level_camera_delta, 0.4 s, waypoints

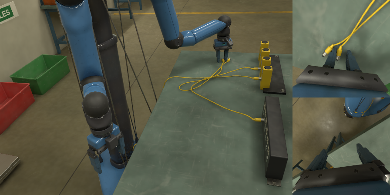R -188 641 613, 0 100 0, 66 0 75, 94. L 373 718 1410, 0 100 0, -100 0 -1, 32. Base. Camera 1530, -6 55 83, 99 10 0

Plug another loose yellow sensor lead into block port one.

R500500500 L500499501500500500468 B500500500
